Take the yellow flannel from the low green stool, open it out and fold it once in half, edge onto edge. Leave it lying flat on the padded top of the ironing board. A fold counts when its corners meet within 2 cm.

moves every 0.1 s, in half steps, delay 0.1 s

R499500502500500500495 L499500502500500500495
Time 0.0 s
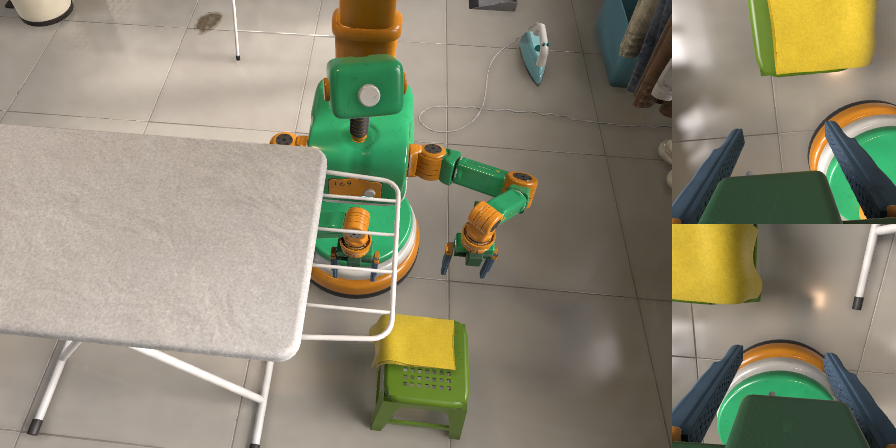C556 R506791405500600499401500511080e461749420 L571782402500600499401500510080e600745438

R510502485489498499500 L498506486493500501500
R524506461477494497489e508478502 L496514462485500504494
R534508445468490497500e510474503 L495520448479502505500
R538508438462490496484 L495522444477502506495
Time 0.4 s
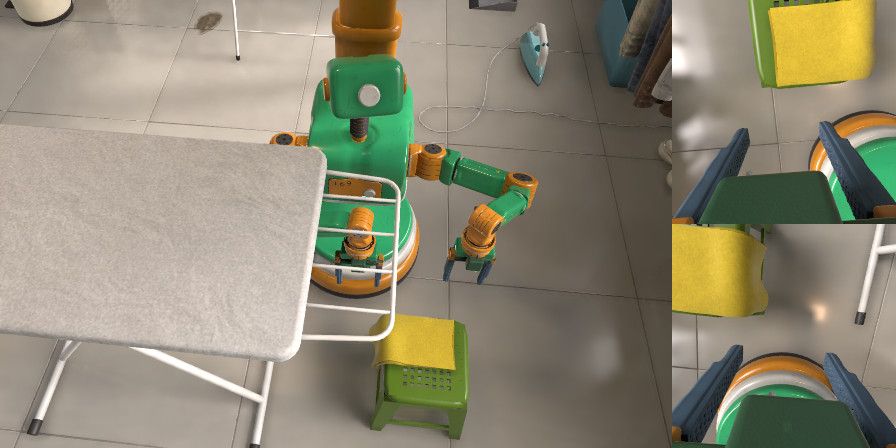C556 R510792400501599489400502508071e462748420 L570784397498600493401499510069e600746438

R539506439462490496500 L493522443475500505500
R539506439462490496495 L493522443473500504495
R540506437462490495500 L493522443473502504500
R540506437461490494496 L494524441475502505496
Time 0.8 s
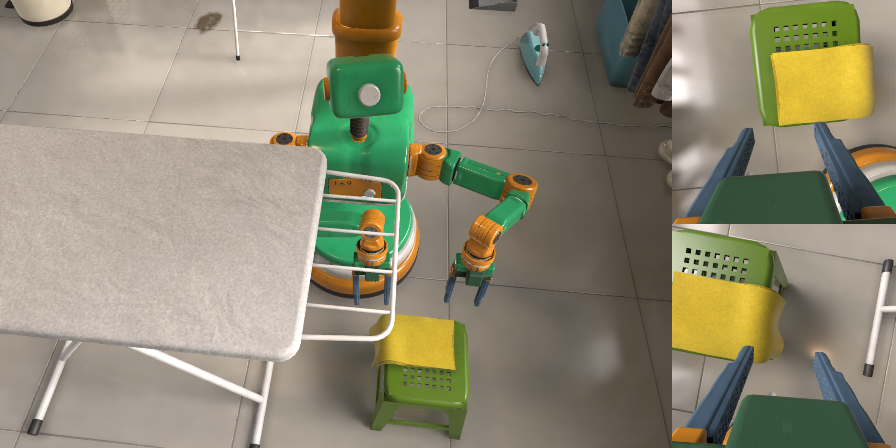C556 R518794387504593464400504500059e466746420 L569789385495597477401497511059e601748438

R540506437460490496500 L494524441475500505500
R539508439460490496495 L494522441474500507495
R539508439460488496500 L495520444474500507500
R541506440461488494500 L495522444473502504500
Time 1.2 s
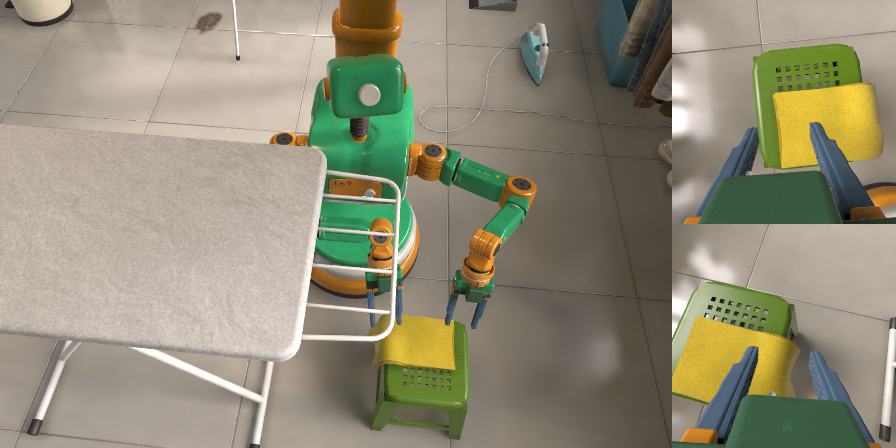C556 R526795374509580441400506492050e470748421 L568794373490592461401495513050e601750438

R531504455470492496500 L495516457479502503500
R515500479486496497500 L497506479
hold
hold
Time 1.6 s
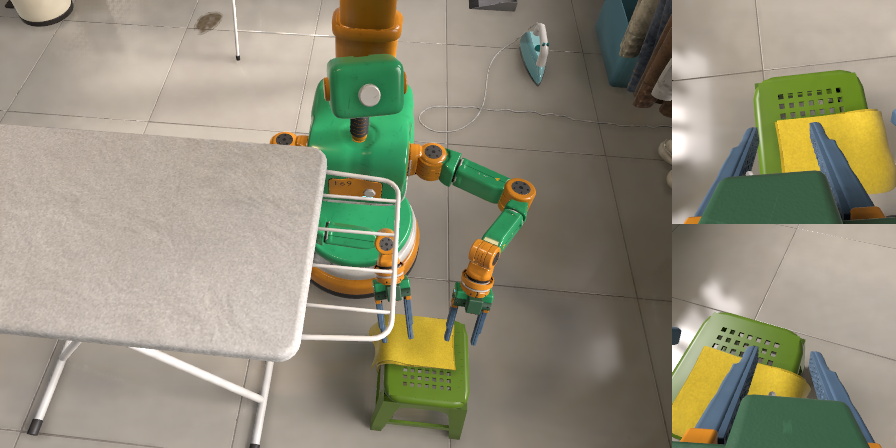C556 R531796366514570429401506487050e474751421 L567797366488587452401495514050e601753438

hold
R499506502e500508500 L499504502e502504501
R499518502e500522500 L499518502e499518502
R497536501e500536500 L499536502e500532500
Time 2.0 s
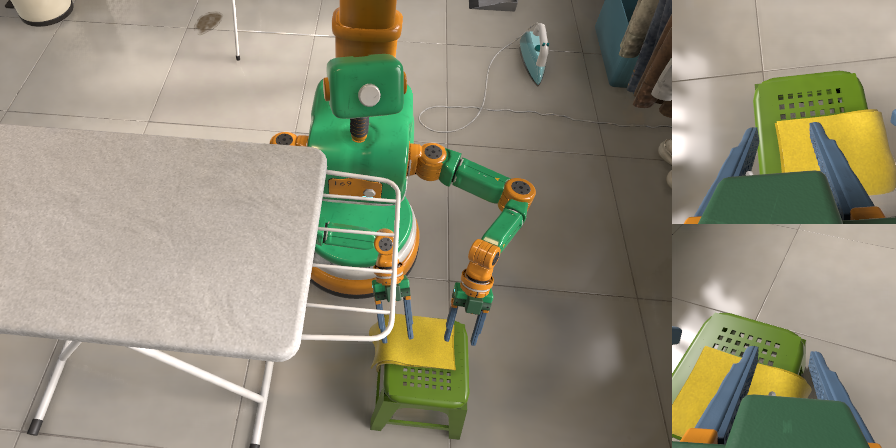C556 R531797366514569429401506486050e473752421 L567797366488586451401494514050e601753438

R497548501e502544501 L500548500e500542500
R499550502e502548501 L500548500e500544500
R500548500e502548501 L499546502e500548500
R500544500e502548501 L499544502e500548500
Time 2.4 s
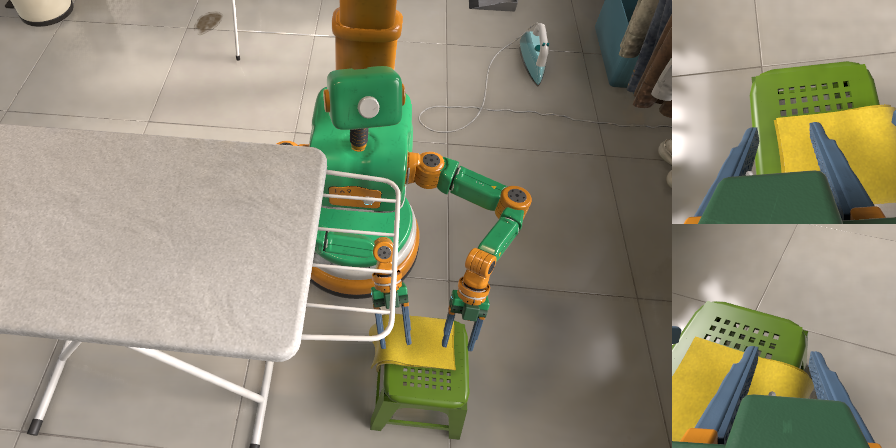C556 R531807366514569429401506486050e473760421 L567807366488586451401495514050e601760438

R499534502e500542500 L499536502e500546500
R499520502e500528500 L500520500e498530499
hold
hold
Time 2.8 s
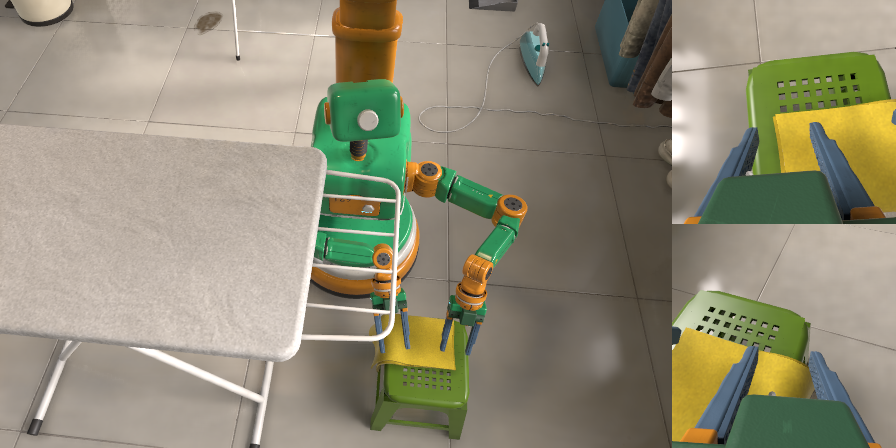C556 R531813366514569429401506486050e473768421 L567813366488586451401494514050e601769438

hold
L499500502
hold
L498510495499498502500
L497526483
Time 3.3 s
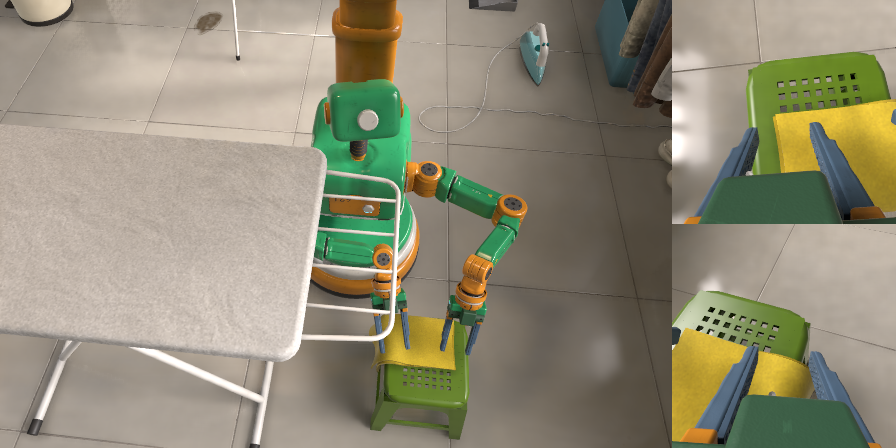C556 R531813366514569429401506486050e473769421 L567813366488586451401494514050e601769438

L496536478500498500500
L495536479500498500500
L496530485
L497524487
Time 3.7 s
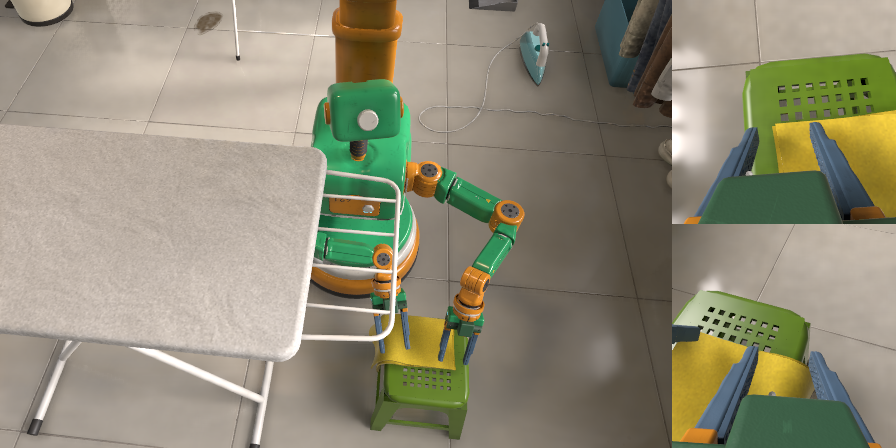C556 R531813366514569429401506486050e473769421 L567821361488587451401493512050e599771435

L499514493
hold
hold
hold
hold
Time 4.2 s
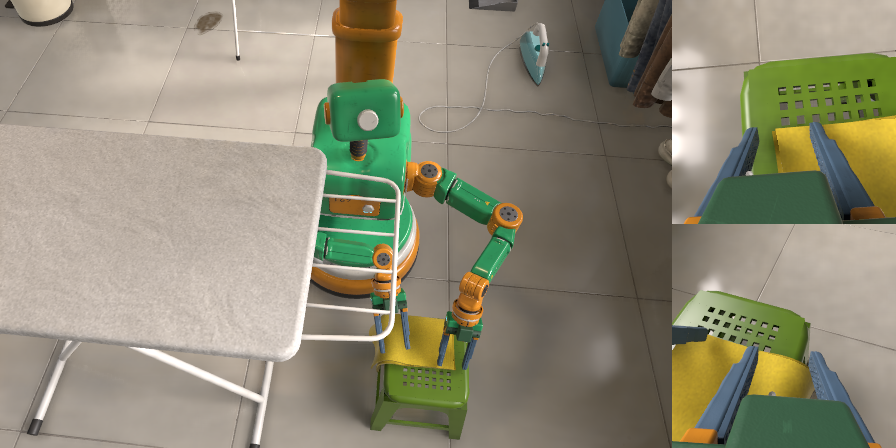C556 R531813366514569429401506486050e473769421 L567823360488586451401493512050e598772434

hold
hold
L497498501
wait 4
L502504501
L502508501
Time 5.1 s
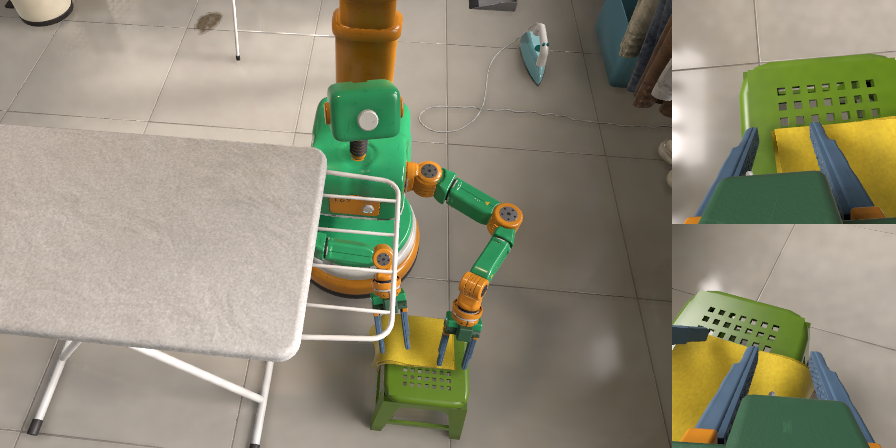C556 R531813366514569429401506486050e473769421 L566823360488586451401493512050e598772434

L499510502
L499510502
L499512502
L502510501
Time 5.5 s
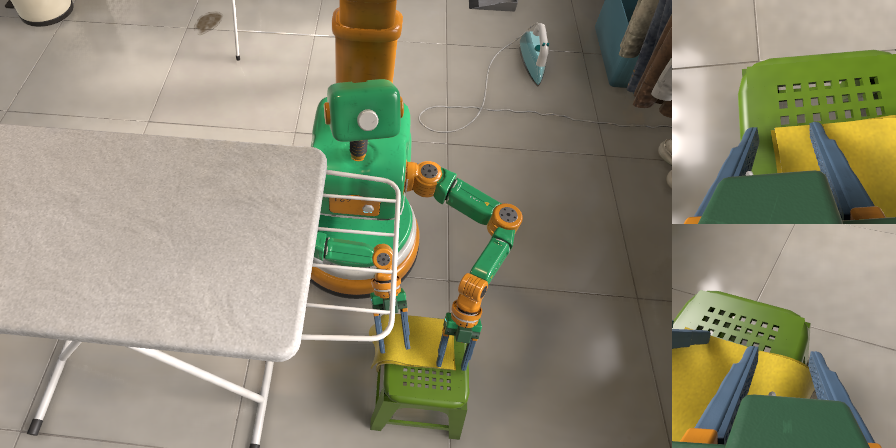C556 R531813366514569429401506486050e473769421 L566826360488586451401493512050e598773434

L500510500
L500500500
hold
hold
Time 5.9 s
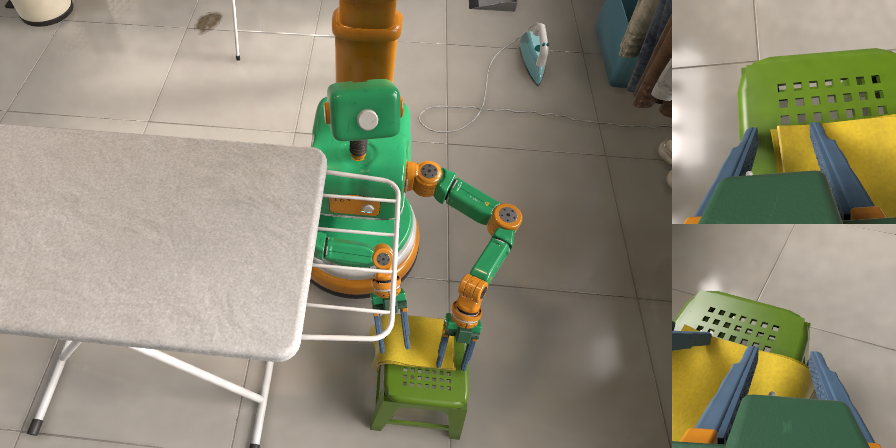C556 R531813366514569429401506486050e473769421 L567826360488586451401493512050e598773434

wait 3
L499500502500500500475
hold
L500500500501498498500
hold
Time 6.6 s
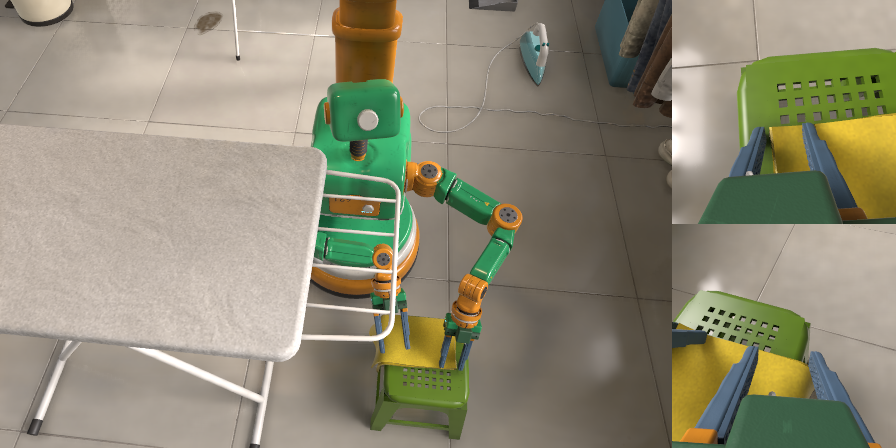C556 R531813366514569429401506486050e473769421 L566826360488586451401493512026e598773434

L500502500
hold
L500504500
hold
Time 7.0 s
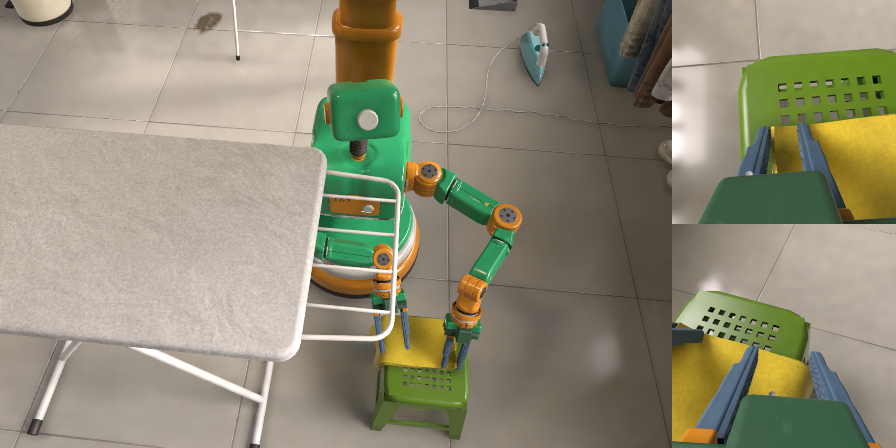C556 R531813366514569429401506486050e473769421 L567826360489587451401494511026e598773434

hold
hold
L500504500500500500490
L500504500500500500490
L499504502500500500492
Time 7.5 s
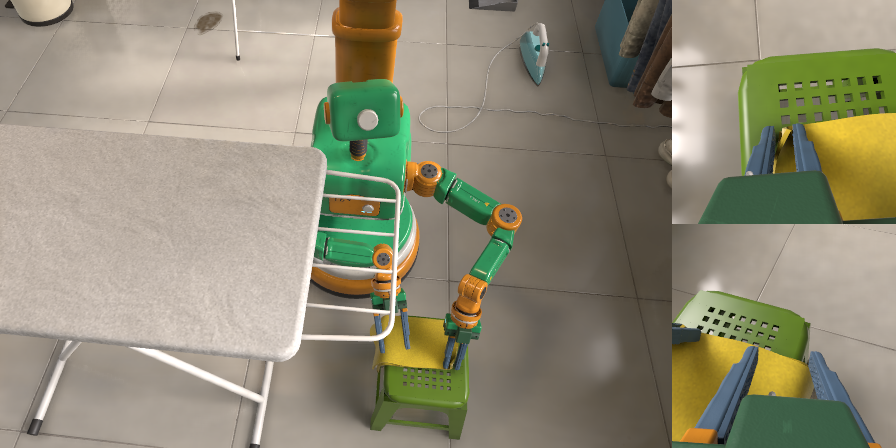C556 R531813366514569429401506486050e473769421 L567826360489586451401493512017e598773434

L499504502500500500492
L499506502500500500495
L500504500501500498495
L499506502
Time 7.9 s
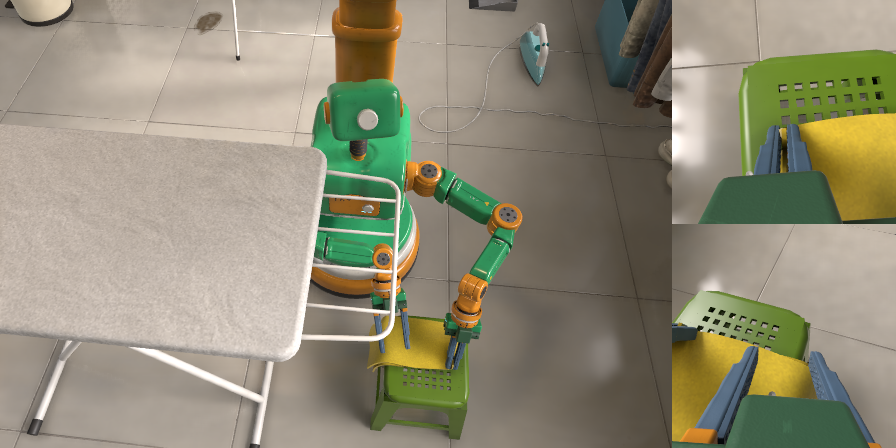C556 R531813366514569429401506486050e473769421 L567826360488586450401493512006e598773434

hold
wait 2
L499506502
L500500500500500500500
L499502502
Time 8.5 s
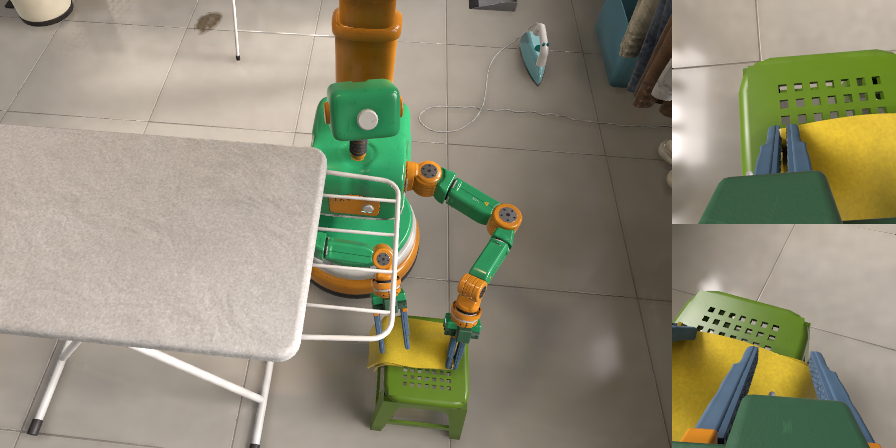C556 R531813366514569429401506486050e473769421 L567826360489586451401494512005e598773434

L499502502
hold
L499502502502500501500
hold
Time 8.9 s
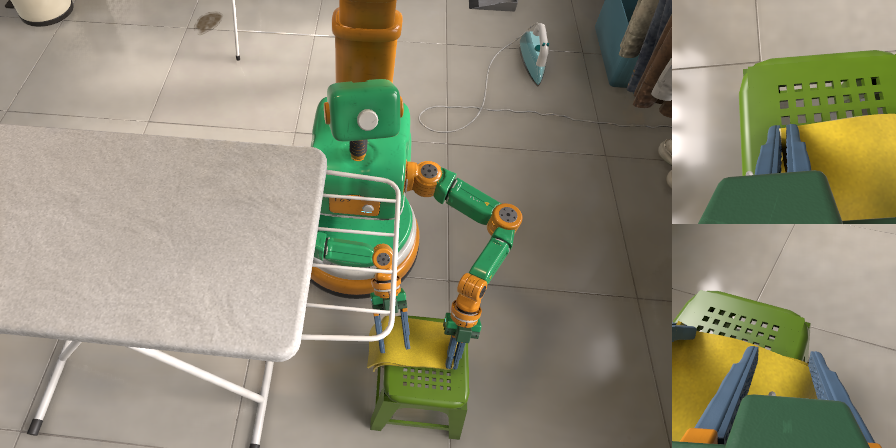C556 R531813366514569429401506486050e473769421 L567826360489586450401494512005e598773434

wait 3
L502500501
R498500499500498500500 L508494502
R499500497500496500500 L518486504500498500492
R501500494500492500500 L530486506500496500500
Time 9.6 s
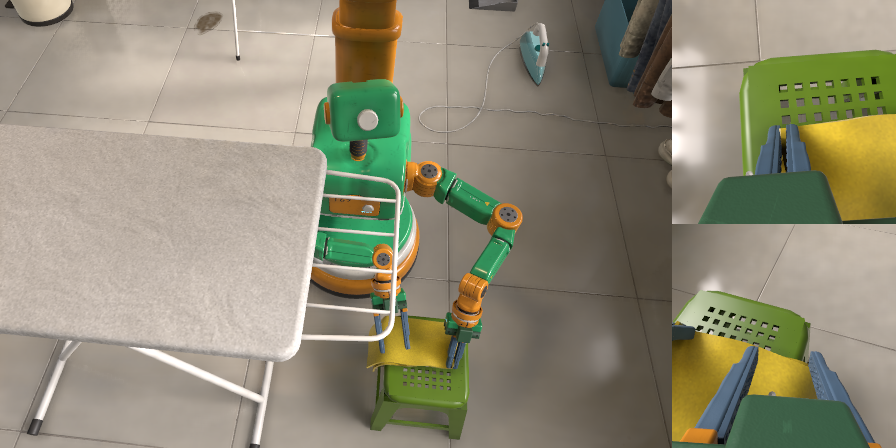C556 R531813366514569429401506486050e473769421 L567825360488586451401493512004e599773434

R500498491503490499500 L539490511500494500500
R498498490503488499500 L546494512501494498500
R499498488500488500500 L547496513501492498500
R499502488502486501500 L549496513500492500500
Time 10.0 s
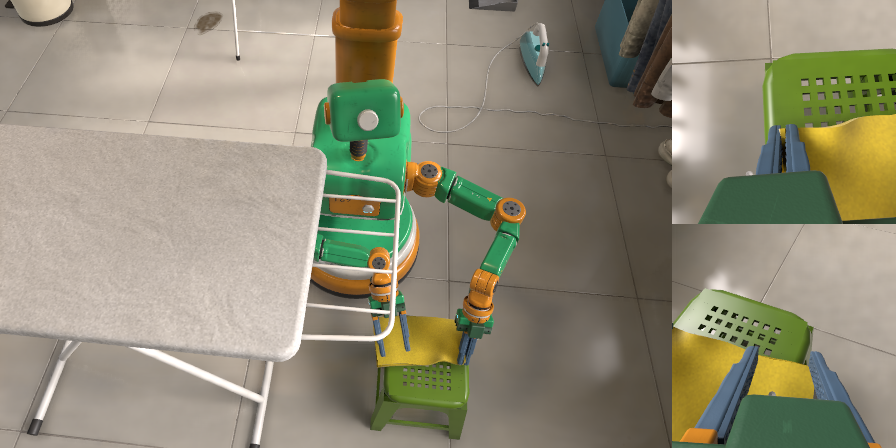C556 R531813364519570431402506479050e471769421 L575823362490586451401493508004e601772438

R499502488502486501500 L551496514498492499500
R499500488503486499500 L551498514
R499500488503488499500 L547498513501494498500
L530498508
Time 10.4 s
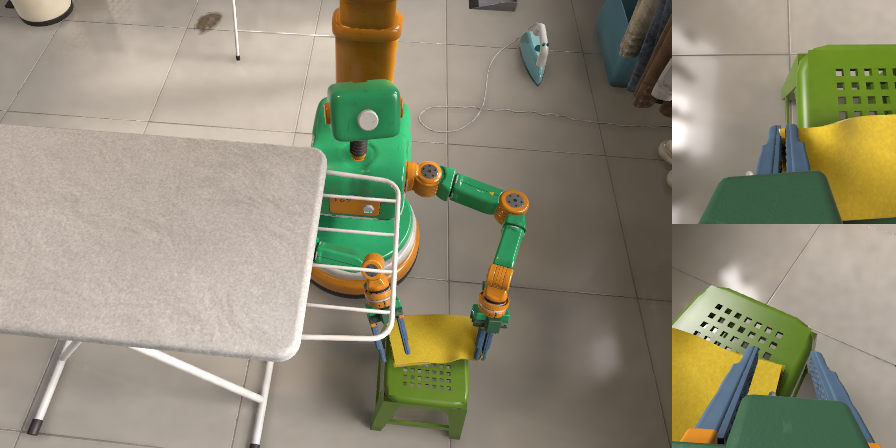C556 R531813362525571435405506470050e469769420 L585823365492586450400493504003e604772444

hold
hold
L500500500500498500500
hold
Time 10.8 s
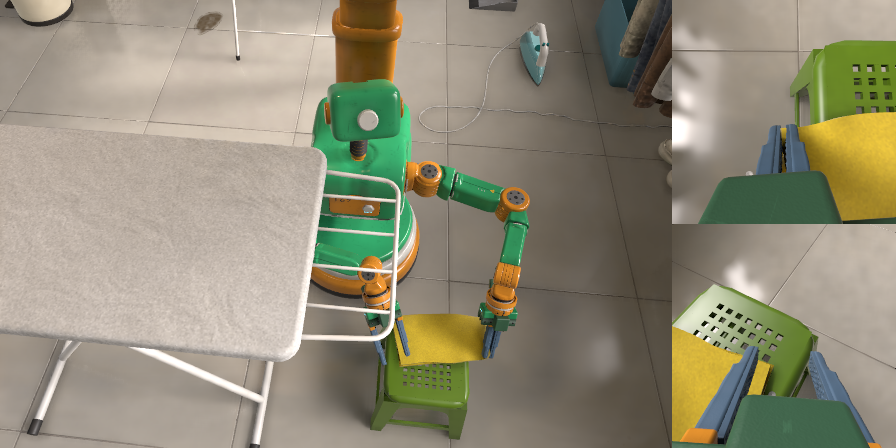C556 R531813361527572436406507467050e468769420 L589822366494586450400494502003e605772446

hold
hold
hold
hold
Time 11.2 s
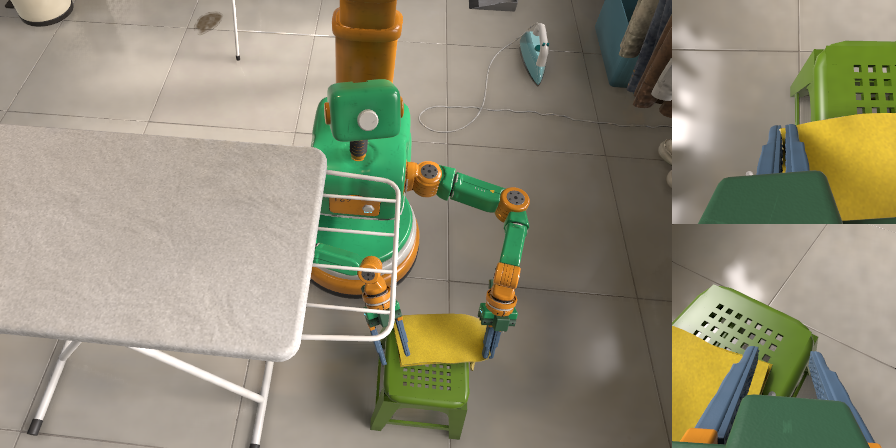C556 R531813361527572436406506467050e468769420 L589823366494587450400494501003e605772445

R499498502
hold
hold
hold
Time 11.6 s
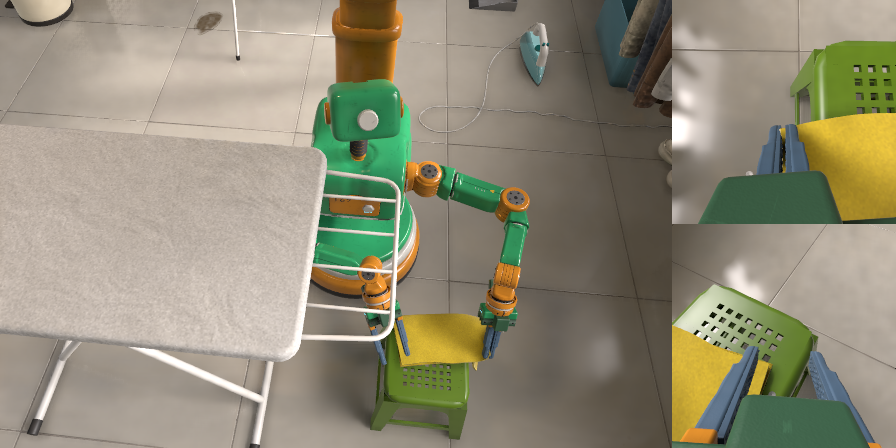C556 R531813361527572436406506467050e468769420 L589823366494587450400494501003e605772445

hold
hold
hold
R511514510505500503500 L496498500
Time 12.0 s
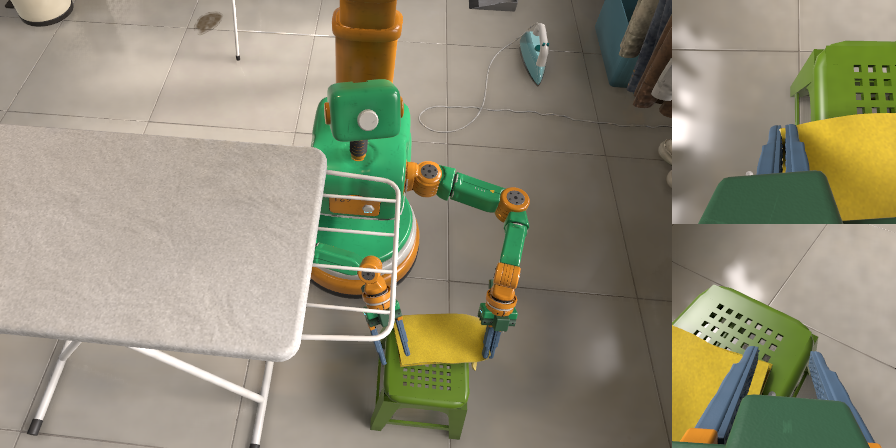C556 R531813361527572436406506467050e468769420 L589823366494587450400494501003e605772445

R521530517509500504500 L491498500
R524536519512502504500 L489498499
R519532516510502503500 L489500499
R512528508505502503500 L489500499
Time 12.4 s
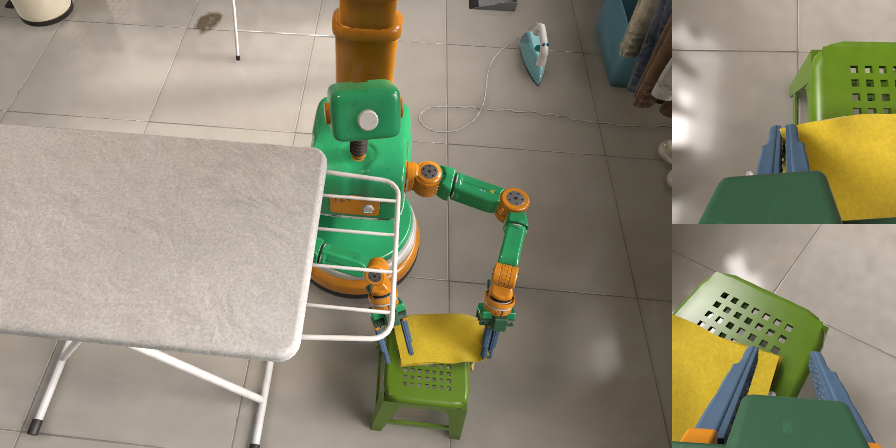C556 R535818363525576440405506468050e473771421 L588822366494587450400494501003e604772445

R506524501504500502500 L489498499
R503514499 L491498500
R502504501
hold
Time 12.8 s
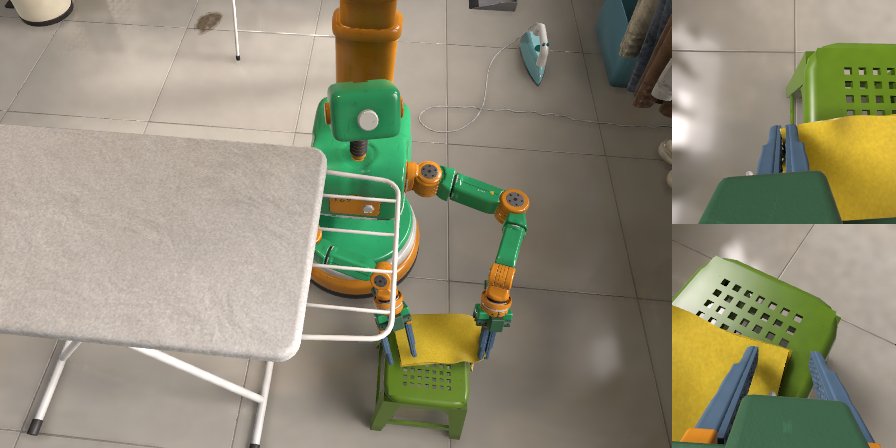C556 R537823364524579443405506469050e477773422 L586822365494587450400494501003e604772444

hold
hold
R499500502
R499504502
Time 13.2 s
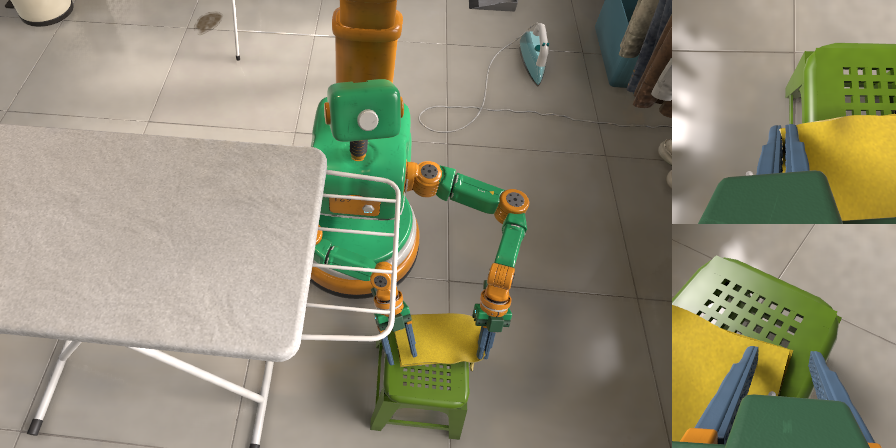C556 R537824364524578443405506469050e477773422 L586823365494587450400494501003e604772444

R499508502
R500510500
R500510500
R499510502
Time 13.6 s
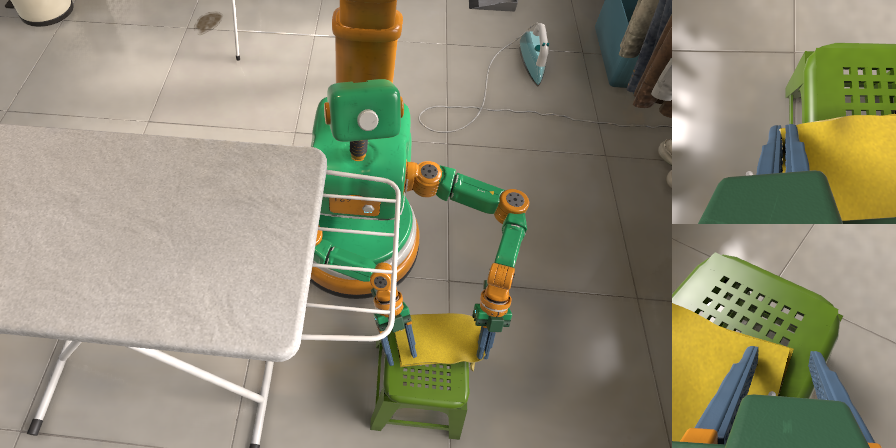C556 R537825364524578443405506469050e477774422 L586823365494587450400494501003e604772444

R499510502
R499500502
hold
hold
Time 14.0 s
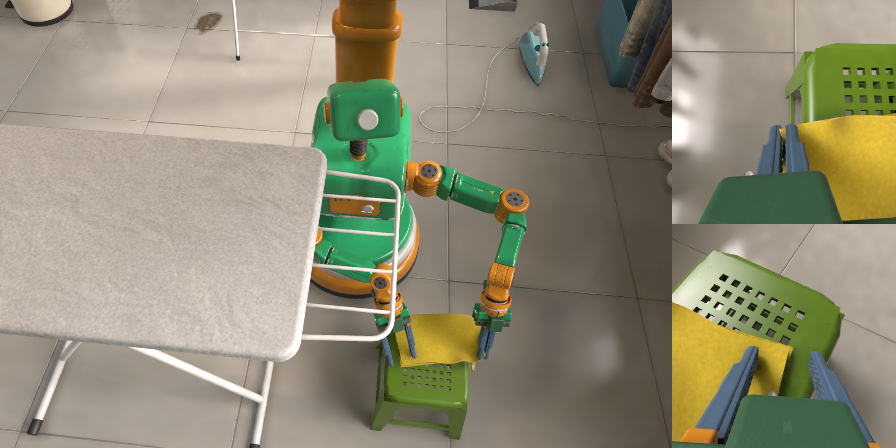C556 R537826364524578442405506469050e477774422 L586822365494586450400494501003e604772444

hold
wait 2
R497500501500500500475
hold
R500500500500502500500
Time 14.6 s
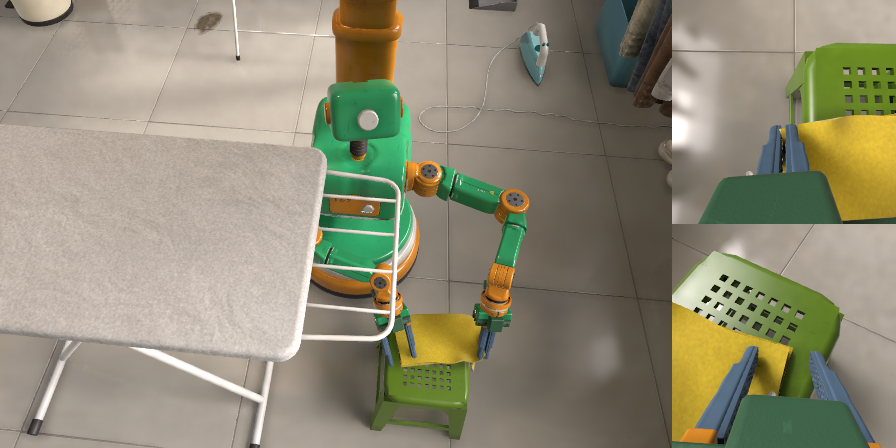C556 R537826364524578443405506469051e477774422 L586823365494586450400494501003e604772444

hold
hold
hold
R497502501
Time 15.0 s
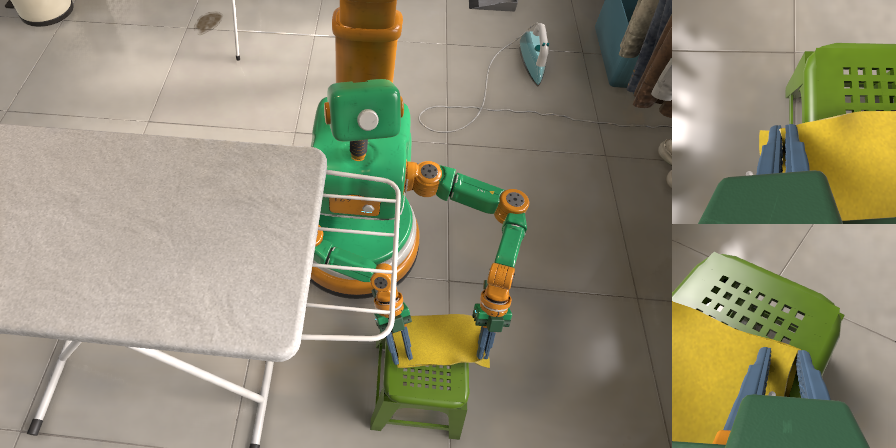C556 R537826364524578443405506469026e478774422 L586823365494586450400494501003e604772444

R497504501
hold
hold
hold
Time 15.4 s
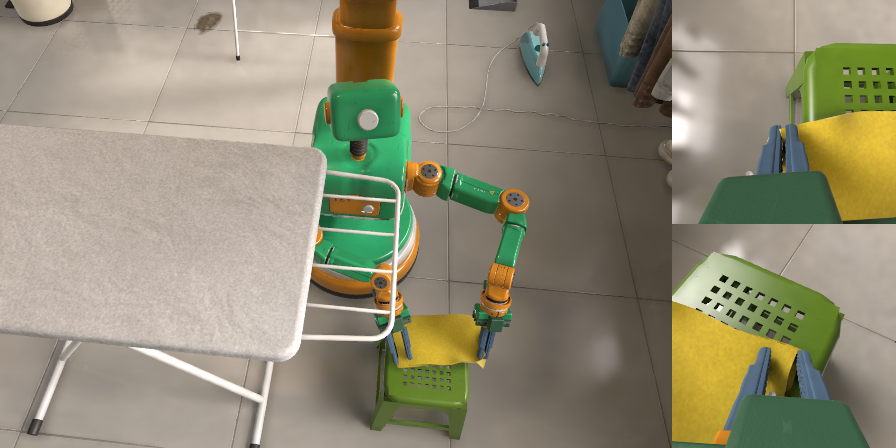C556 R537826364524578442405506469026e477774422 L586822365494586450400494501003e604772444

R497504501
hold
hold
R497504501500500500490
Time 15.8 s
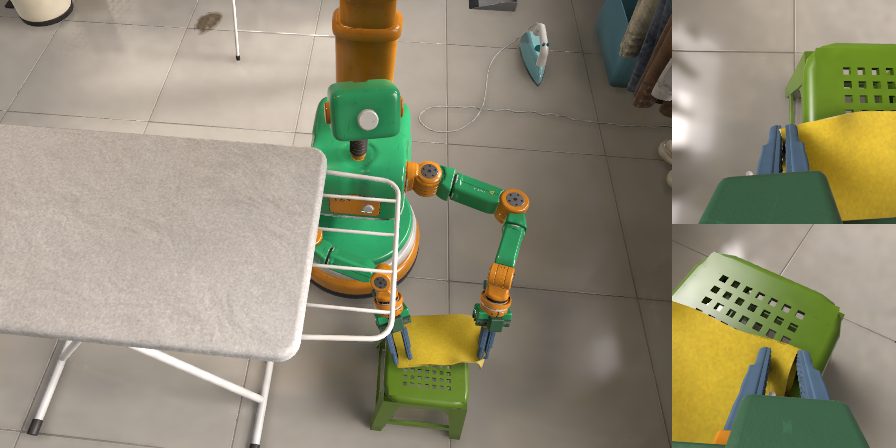C556 R537826364524578442405507469026e477774422 L586822365494586450400494501003e604772444

R497504501500500500490
R497504501501500503492
R497506501501500503492
R497506501502500501494
